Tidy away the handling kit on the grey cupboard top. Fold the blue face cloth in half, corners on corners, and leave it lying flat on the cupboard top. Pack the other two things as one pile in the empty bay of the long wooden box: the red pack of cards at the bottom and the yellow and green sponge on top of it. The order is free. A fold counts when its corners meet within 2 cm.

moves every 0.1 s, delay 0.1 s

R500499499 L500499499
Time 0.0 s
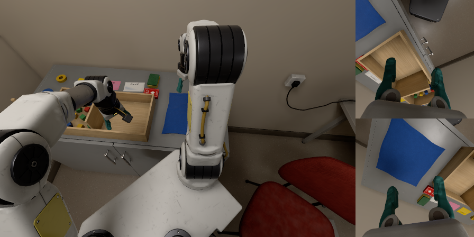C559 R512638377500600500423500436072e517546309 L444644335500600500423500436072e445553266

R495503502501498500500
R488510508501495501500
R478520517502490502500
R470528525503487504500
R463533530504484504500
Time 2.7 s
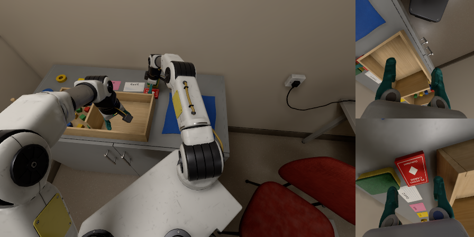C559 R463686418474597503490500401072e504599352 L444644335500600500423500436072e446553266

hold
hold
R498509498500499500500
R497520499
R496526499
R496523499
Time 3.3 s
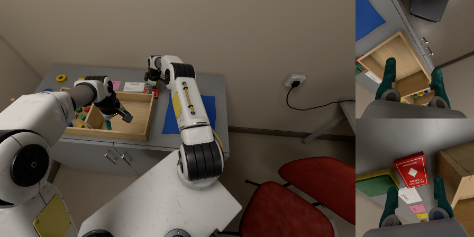C559 R462690418474597502491500400072e503602353 L444644335500600500423500436072e445553266

R496520499
R497517498
R498511499
hold
hold
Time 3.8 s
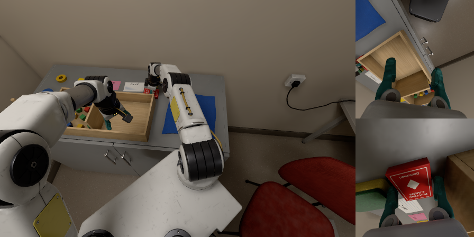C559 R461700418474597502491500400072e501612352 L444644335500600500423500436072e446553266

R500498498500500501460
R500498498500499501460
R500498498500499500460
hold
hold
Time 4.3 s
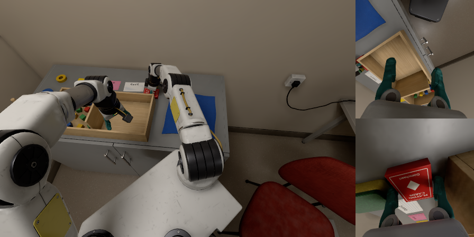C559 R460700418474597502492500400068e501612352 L444644335500600500423500436072e446553266

R500499499500500500490
R500499499500500500490
R500499498500500500490
hold
hold
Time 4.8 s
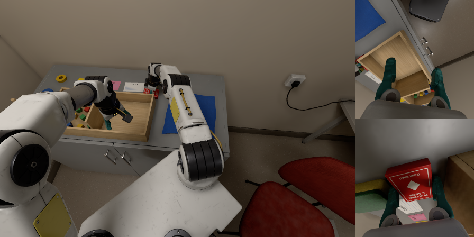C559 R460700418474597502492500400065e501613353 L444644335500600500423500436072e446553266

hold
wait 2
R501488498500501500500 L491499495501500500500
R501476499500503500500 L481499491
R500459500501511500500 L469499486
R499451498500520500500 L461498483501500500500
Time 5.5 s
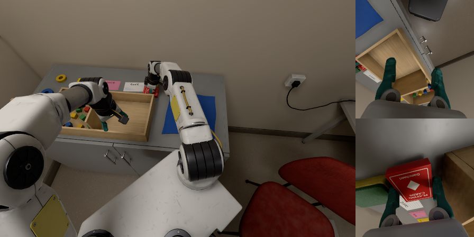C559 R460693418474596503486500401065e502604352 L438644332500600500423500436072e444551264

R499446497500527500500 L455498481
R498448494499528500500 L453499480499500500500
R494456487500529500500 L454500481
R490465479499529500500 L457500483
R483478468499529500500 L467500486
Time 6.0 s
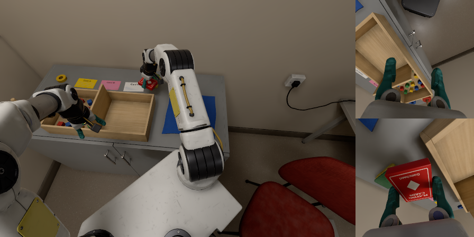C559 R459673415477596514448500415065e501585347 L419644325500600500423500436072e439550260

R479486460499529500500 L476500489
R476493454500529499500 L487500493
R476497452500529499500
R477504454500529500500
R480511460500529500500
